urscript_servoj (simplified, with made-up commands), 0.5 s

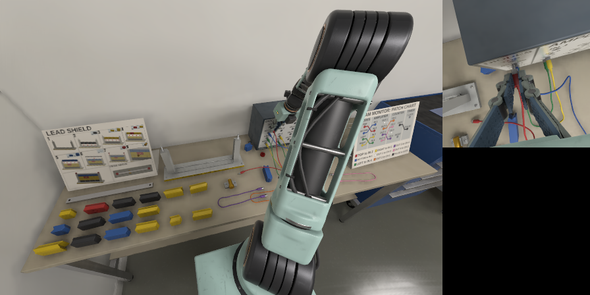R joints 36 30 0 98 21 36 -50, 545 -301 193, 37 -1 -93, -3 -100 0, 10. Torso joints 419. Base. Head -14 46. Camera -2 115 706, 68 -17 -72, -25 -97 0
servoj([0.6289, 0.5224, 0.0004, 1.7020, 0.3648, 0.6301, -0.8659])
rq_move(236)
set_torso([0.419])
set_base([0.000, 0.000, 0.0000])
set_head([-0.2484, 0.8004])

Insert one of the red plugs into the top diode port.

servoj([0.5992, 0.5707, -0.0090, 1.6276, 0.3501, 0.6496, -0.8271])
rq_move(255)
set_head([-0.2484, 0.7992])
